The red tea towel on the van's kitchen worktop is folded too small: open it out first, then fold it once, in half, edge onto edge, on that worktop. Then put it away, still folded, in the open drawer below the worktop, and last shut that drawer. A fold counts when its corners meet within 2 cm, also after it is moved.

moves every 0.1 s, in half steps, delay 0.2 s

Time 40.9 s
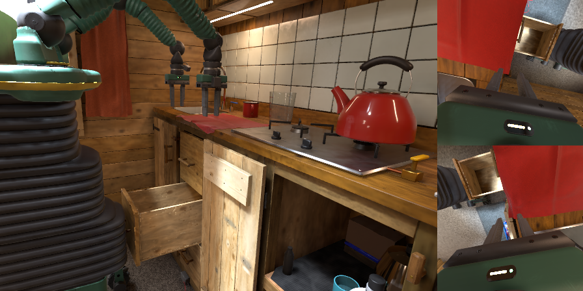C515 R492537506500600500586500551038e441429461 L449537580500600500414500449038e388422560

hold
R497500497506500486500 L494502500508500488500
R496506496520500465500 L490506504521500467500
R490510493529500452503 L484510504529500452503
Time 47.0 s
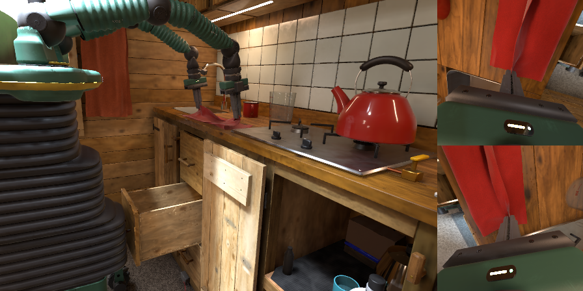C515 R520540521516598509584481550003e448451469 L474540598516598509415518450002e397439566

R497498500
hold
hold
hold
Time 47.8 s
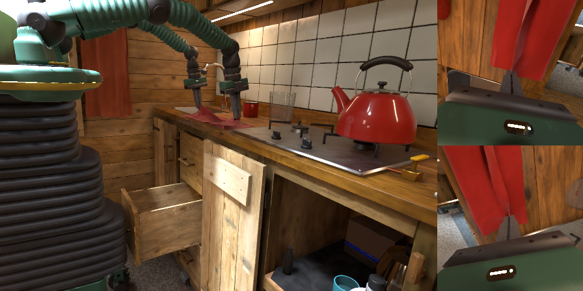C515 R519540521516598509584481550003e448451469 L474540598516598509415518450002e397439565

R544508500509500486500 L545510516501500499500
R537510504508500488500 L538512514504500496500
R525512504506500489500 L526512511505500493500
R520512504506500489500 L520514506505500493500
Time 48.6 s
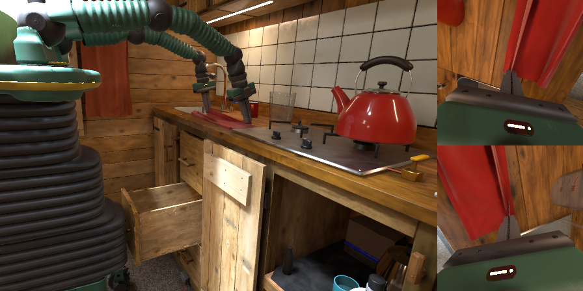C515 R532546523530594518581465548003e450458468 L487546602521597512416524451002e403456565

hold
hold
hold
hold
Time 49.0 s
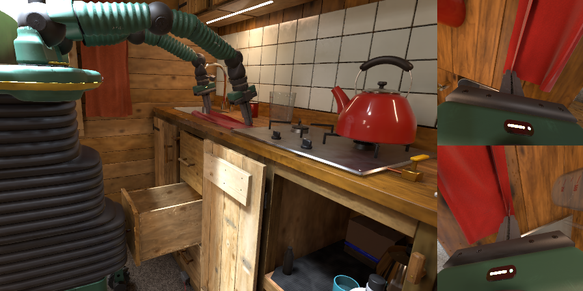C515 R532547523530594518580465548003e450458468 L488547602522597513417526451002e403456565

L494498500
L493498498
hold
hold
hold
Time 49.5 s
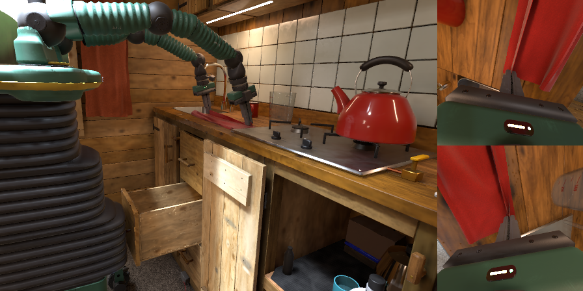C515 R532547523530594518580465548003e450458468 L487547602522597513417526451002e403455565

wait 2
R499496499500500497510 L497496500501500499511
R500496500502500496523 L500496500501500499524
R503494503503500494500 L503494500501500499500
R507492505503500494512 L506492503502500496505
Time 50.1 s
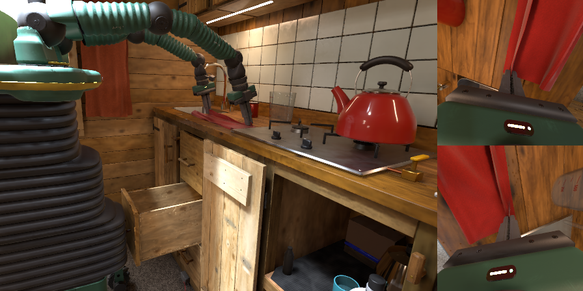C515 R533547523531593518580464548011e450458468 L487547603523596513417526451018e403455565

R517488509506500492500 L515488511505500490500
R524480514507500490503 L525480515509500486500
R519466512506500492500 L521466514506500489500
R508452506503500494507 L508450506503500494510
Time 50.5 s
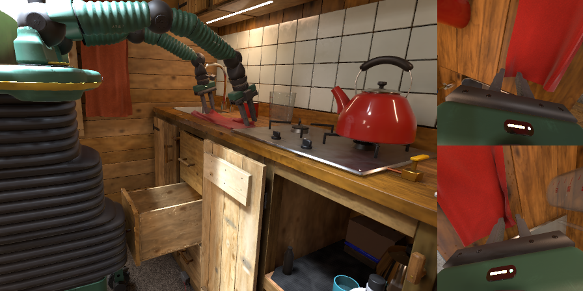C515 R537545525537590522578457546033e450458468 L491545605528594517419533452030e403454565

R491442487497500503500 L483442499498500504500
R477442472494500511500 L465444494494500511500
R481462477495500510500 L469464496
hold
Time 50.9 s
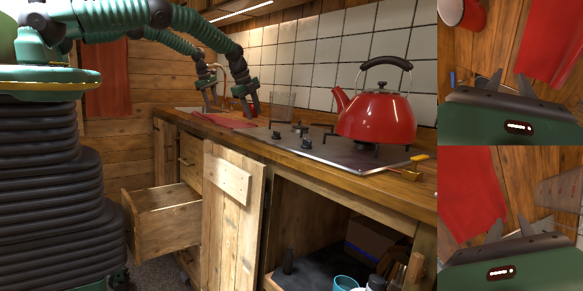C515 R537535525536591521578458546040e449452466 L491535606528595517418533452040e401448565

hold
hold
hold
hold
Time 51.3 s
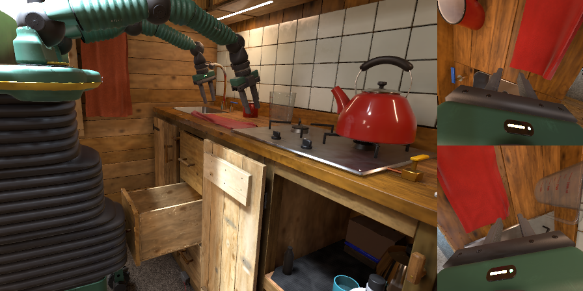C515 R536533523533592520579461547040e449451466 L488533606526595515418530452040e401447565

R494494497
R494496497
hold
R496498498
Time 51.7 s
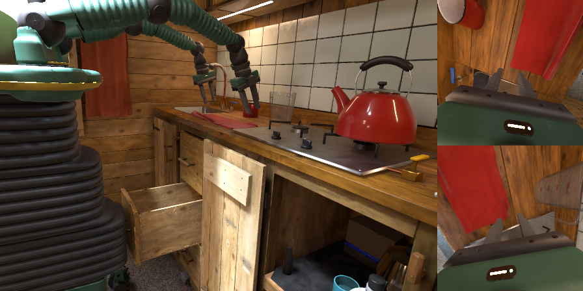C515 R535532523533592520579461547040e449451466 L488533606526595515418530452040e401447565

hold
hold
R479502495508530506497 L486498491489464500503
R462508491516562515496 L475500485477430499507
R456510491520572519500 L472502485476420498500
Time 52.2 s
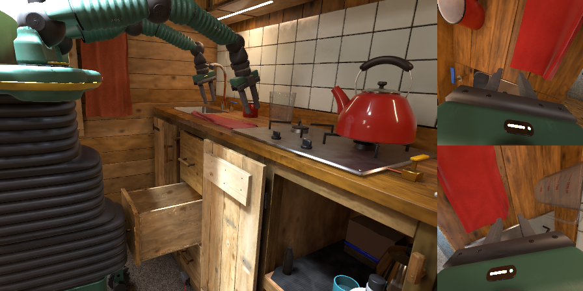C515 R535533522533592520581461545040e449449466 L488533605525596515419529449040e401447565

R458510493520570519500 L475504485478424496503
R462512494521568516500 L481506485480428496500
R465516494519564515500 L485506487480432496500
R469518496521562514497 L486508488483434496500
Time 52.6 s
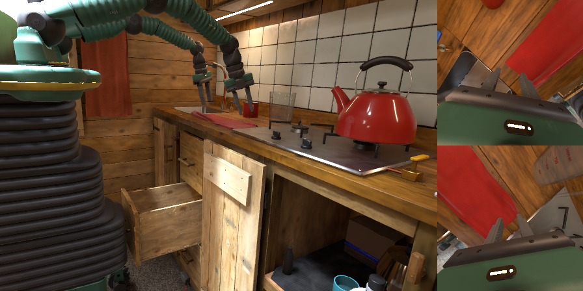C515 R527535521531594517595470493036e446442467 L483534602520597511462518409050e401445563

R470518497521562514497 L489512488486436497500
R472518499521562514500 L492514488487438498500
R476520498519564512500 L492516488489438500500
R477524499519564512500 L495518488490440501500
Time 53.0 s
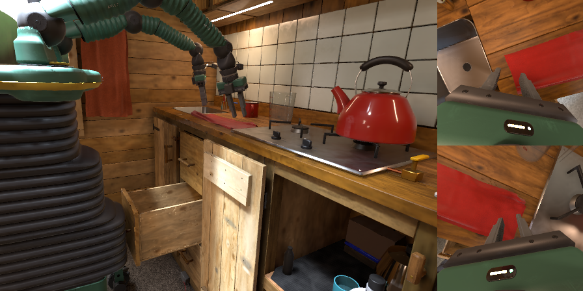C515 R520540521529594517583484447033e443438469 L482536600518598509510507401050e402445562

R480522499518558511500 L496518490492444500500
R487512498511536506500 L496510493494466500500
R493504498 L497500497
hold
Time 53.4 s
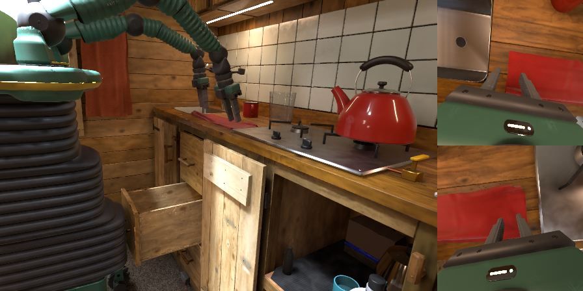C515 R516545521529594517553499415033e441438472 L481541598514599508549500413050e404449560

R496498498500500500500 L497498500500500500500
R499496499
hold
R499500499 L496498498
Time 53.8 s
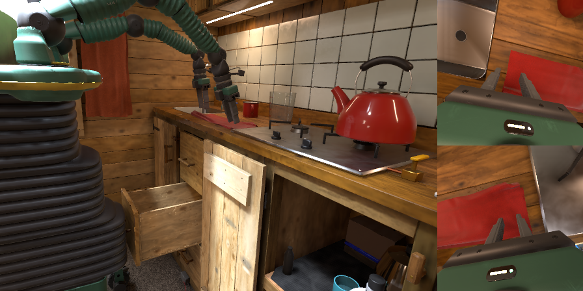C515 R516545521529594517551500414033e441438472 L481541598514599508551500414050e404449560

R499510499
R500520500
R500516500
R499506499
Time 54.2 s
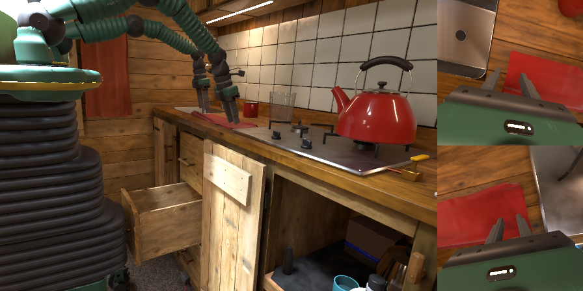C515 R516547521529594517551500414033e442439473 L481541598514599508551500414050e404449560

R492502494
R485500489
R482496487
R482496484
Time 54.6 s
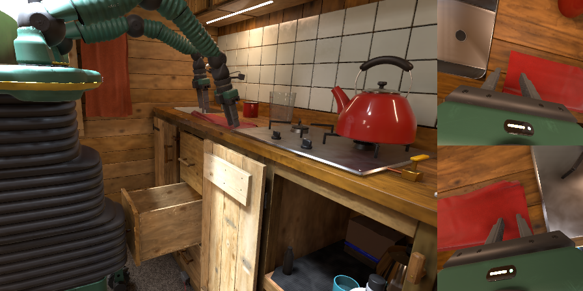C515 R515549520529594517551500414033e442439473 L481541598514599508551500414050e404449560

R484498485
R488496490
R493488495
R497478497
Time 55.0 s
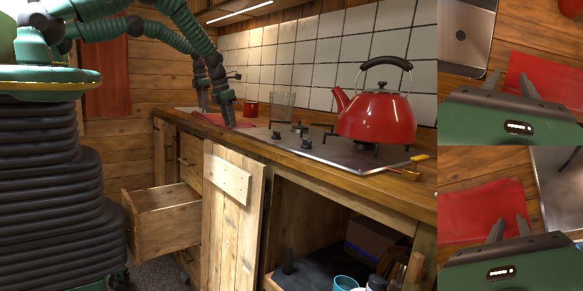C515 R513549517529594517551500414033e440436471 L481541598514599508551500414050e404449560

R500464500
R501458501
R499470501
hold
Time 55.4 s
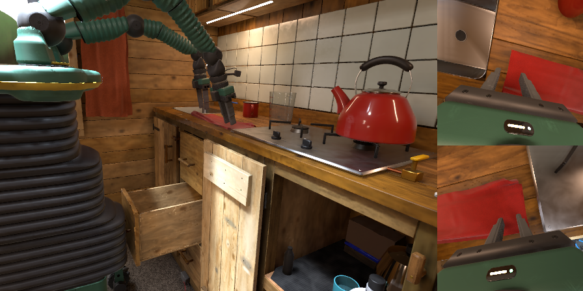C515 R513543517529594517551500414033e439432470 L481541598514599508551500414050e404449560

hold
hold
hold
hold
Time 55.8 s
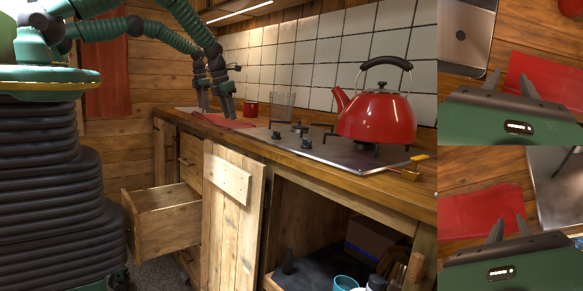C515 R513541517529594517551500414033e439432470 L481541598514599508551500414050e404449560

R499498499
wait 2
R497502497496472501504
R495504494489446502506
R496504490484434504500
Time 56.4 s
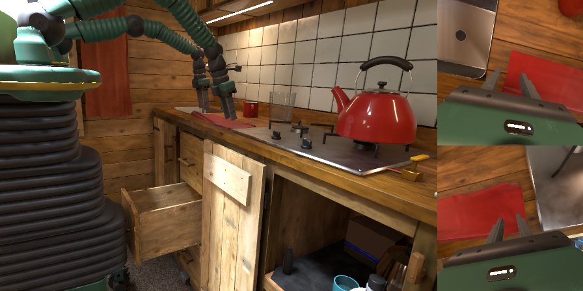C515 R512541518527594518557499418034e440432469 L481541598514599508551500414050e404449560

R495504491483430505503
R493504490483428505500
R493504490483428505503
R493504490483428505500
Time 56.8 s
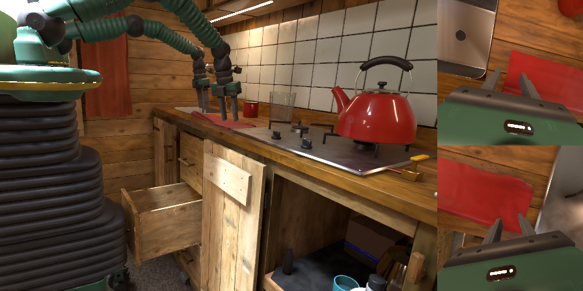C515 R512543515514598516593493463045e445439463 L481541598514599508551500414050e404449560

R493506490481426504500
R492506488483428502500
R493504490484430504505
R495504488483432505500
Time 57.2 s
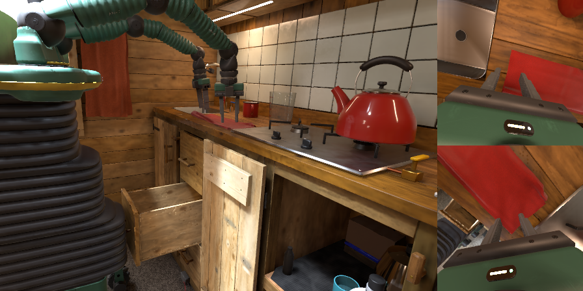C515 R511544513504600508598495517050e449447464 L481541598514599508551500414050e404449560

R495504488484438504500
R495502494491462502500
R497498497497486500500
hold
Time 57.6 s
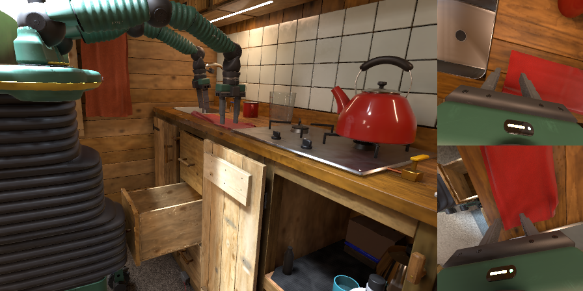C515 R511545512499600500586500550050e449454467 L481541598514599508551500414050e404449560

hold
R496514498
R496528498
R496524498
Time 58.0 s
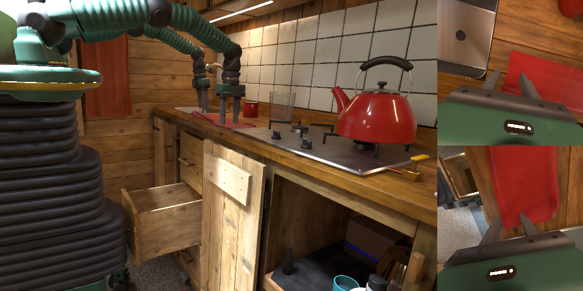C515 R510546512500600500586500551050e449455468 L481541598514599508551500414050e404449560

R497510497
hold
hold
hold
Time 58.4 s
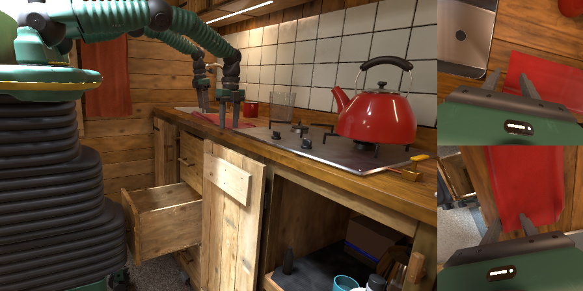C515 R510550512500600500586500551050e450456468 L481541598514599508551500414050e404449560

R497500500500500500494
R496500498
hold
hold
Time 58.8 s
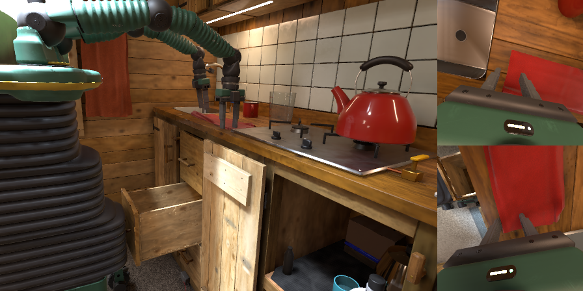C515 R510550512500600500586500551045e450456468 L481541598514599508551500414050e404449560

R494498497499500501493
R493498495
R490500495500500500493
R489500494
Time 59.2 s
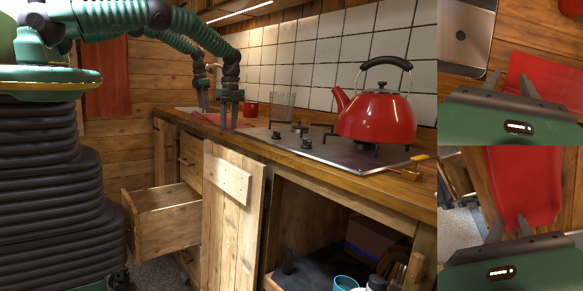C515 R510550511500600500586500551038e450456468 L481541598514599508551500414050e404449560

R488498492500500500493
R488498492
R489500494
hold
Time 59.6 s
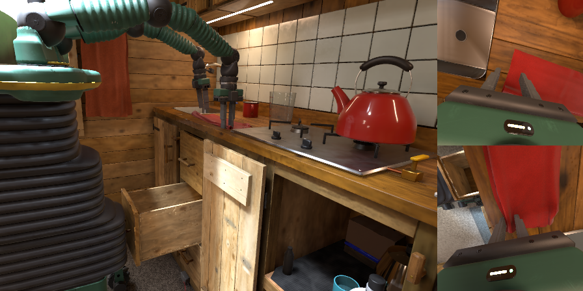C515 R508550510500600500586500551024e449452466 L481541598514599508551500414050e404449560

hold
R497500497
hold
R499498499500500500510
R501498501
R506500503500500500517
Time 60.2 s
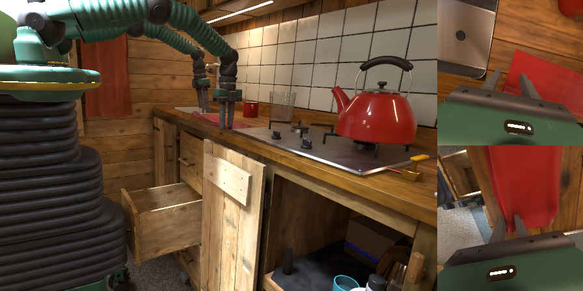C515 R508550510500600500586500551024e449452466 L481541598514599508551500414050e404449560

R507500505
R507498505500500500510
R507498505
R507492505500500500494
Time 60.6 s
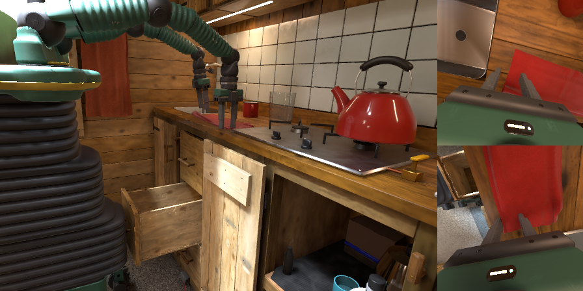C515 R510550511500600500586500551054e450455467 L481541598514599508551500414050e404449560

R508480506
R511470509
R512466510502500496500
R515464513505500490496
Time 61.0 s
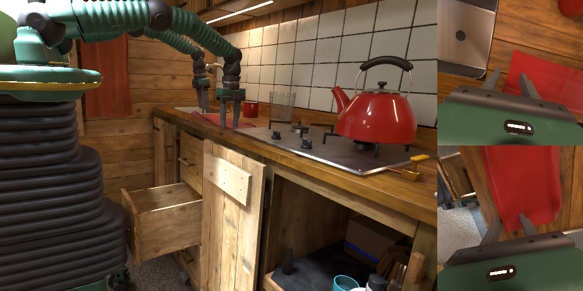C515 R512546513500600500586500551048e449457469 L481541598514599508551500414050e404449560

R519462518509500486500
R516468515508500488500
R507482507505500493500
hold
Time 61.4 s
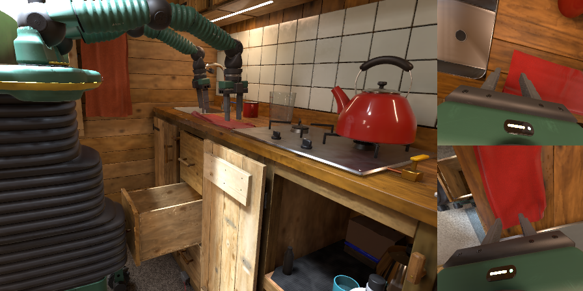C515 R516540516507600504586492551044e448452469 L481541598514599508551500414050e404449560

R499498499
hold
R510500507505500493494
R533504524509500483500
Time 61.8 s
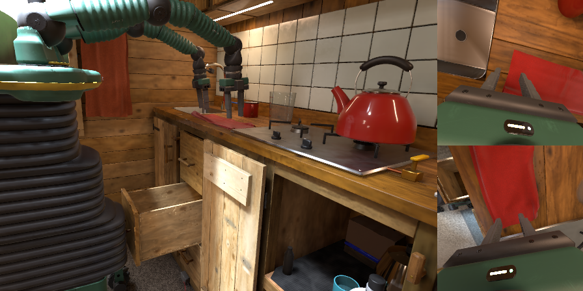C515 R517539517509599506585489551044e448452468 L481541598514599508551500414050e404449560

R550506536514500476488
R554506540515500472500
R555506542517500471494
R555504542517500471500
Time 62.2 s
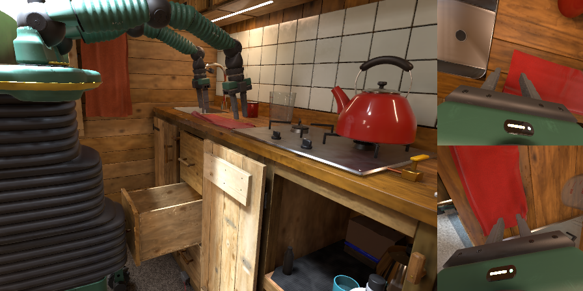C515 R528541524526595515582470549027e448454470 L481541598514599508551500414050e404449560

R543502531514500476500
R519500515
hold
hold
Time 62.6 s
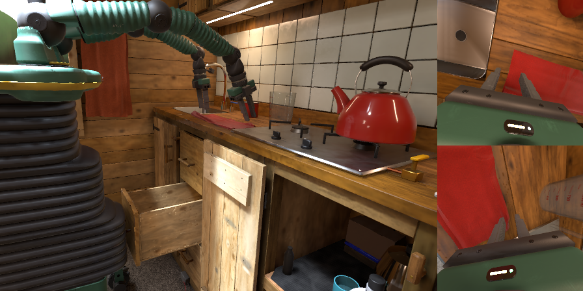C515 R535542530537590522578457546026e449457471 L481541598514599508551500414050e404449560

hold
R496498498
R496500498
R494510500499500501500
R493520501497500506500
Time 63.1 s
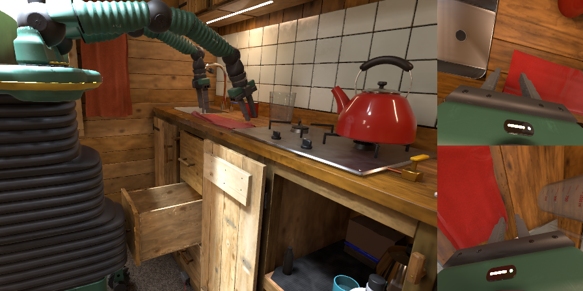C515 R535542530537590522577457546026e449457471 L481541598514599508551500414050e404449560

R494522503497500506500
R494520500497500506500
R496512498
R494508497500500500491
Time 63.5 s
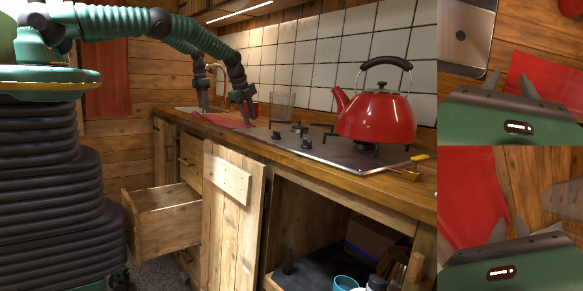C515 R535546531534592520579460547026e448464474 L481541598514599508551500414050e404449560

R493504495
R492506494500500500484
R492504494
R489502494500500500495
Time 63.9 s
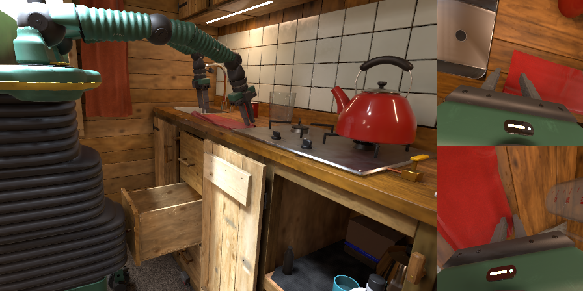C515 R534548530533592520579461547009e448465474 L481541598514599508551500414050e404449560

R488502492
R488502492
hold
R493500495
